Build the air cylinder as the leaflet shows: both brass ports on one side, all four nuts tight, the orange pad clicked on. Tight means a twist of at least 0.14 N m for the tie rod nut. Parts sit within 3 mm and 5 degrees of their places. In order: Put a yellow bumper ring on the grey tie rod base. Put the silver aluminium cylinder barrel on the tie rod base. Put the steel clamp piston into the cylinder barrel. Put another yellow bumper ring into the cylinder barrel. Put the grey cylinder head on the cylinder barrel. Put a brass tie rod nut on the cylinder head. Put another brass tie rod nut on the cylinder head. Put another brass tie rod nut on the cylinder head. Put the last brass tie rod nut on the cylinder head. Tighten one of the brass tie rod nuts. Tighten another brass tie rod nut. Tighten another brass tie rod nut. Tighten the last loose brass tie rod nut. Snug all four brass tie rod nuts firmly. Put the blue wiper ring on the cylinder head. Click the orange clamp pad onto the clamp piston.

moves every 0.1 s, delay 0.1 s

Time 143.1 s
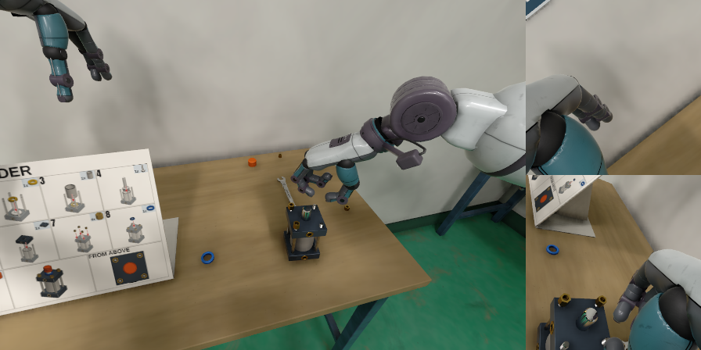C538 R538589345500600500412500548010t524537633i526580635m509554593e659543278 L413533370500600500508500400119t521514652i530370654m506370654e368566290

R545508539501519499500
R544510538501519499500
R543513537501518499500
R540518535501517499500
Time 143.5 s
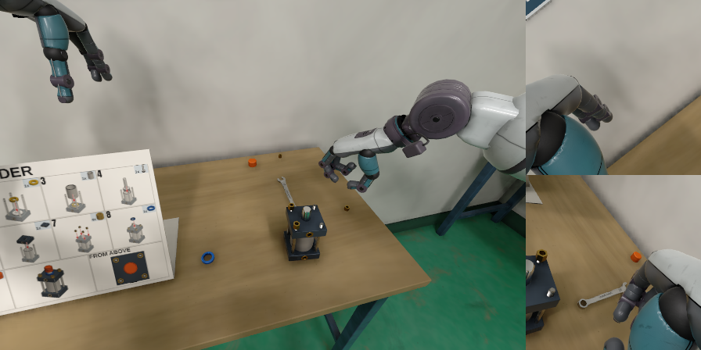C538 R556593360500600500428500570010t524537633i526580635m509554593e663544271 L413533371500600500508500400119t521514652i530370654m506370654e368566290

R532530528501513499500e502503496
R522539520501510500500
R513542511501506500500
R506537505
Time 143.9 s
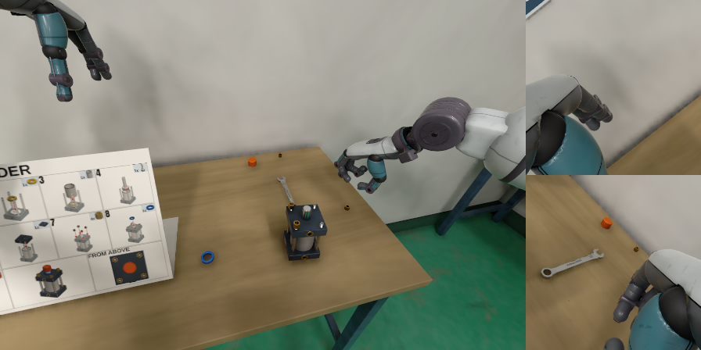C538 R568605371499600499441500581010t524537633i526580635m509554593e664545269 L413532370500600500508500400119t521514652i530370654m506370654e368566290

R501527501
R499517500
R499508500
hold
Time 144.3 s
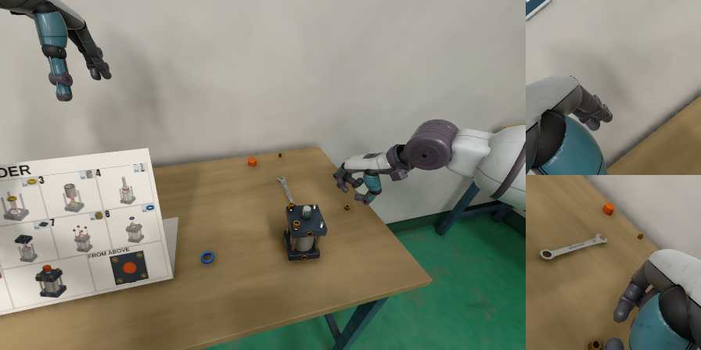C538 R569614371500600500442500582010t524537633i526580635m509554593e664548269 L413532370500600500508500400119t521514652i530370654m506370654e368566290

hold
R499507499
R499514499500501500500
R499521500
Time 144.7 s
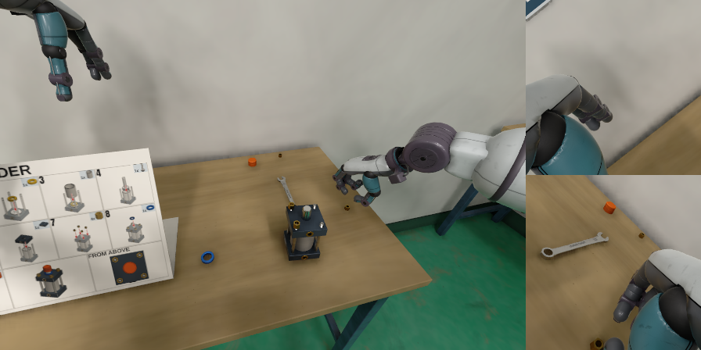C538 R568617371500600500442500582010t524537633i526580635m509554593e664549269 L413532370500600500508500400119t521514652i530370654m506370654e368566290

R499523500
R499521500
R499515499
hold
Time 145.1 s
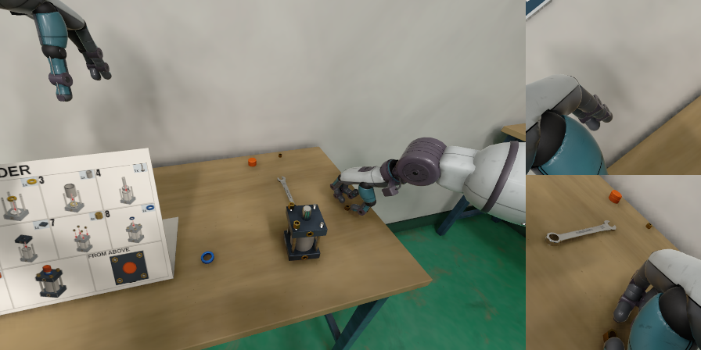C538 R568625371500600500443500582010t524537633i526580635m509554593e663551270 L413532370500600500508500400119t521514652i530370654m506370654e368566290

R500502500
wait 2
Rt500502500i500498500
Rt500505500i500495500
hold
